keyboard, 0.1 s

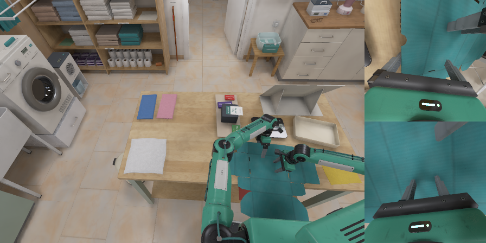R 518 1083 421, -25 97 4, 12 -1 99, 50. L 445 1065 526, -5 91 -42, -11 -42 -90, 110. Base. Camera 1988, -4 81 58, 100 5 0

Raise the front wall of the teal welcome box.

R> f2
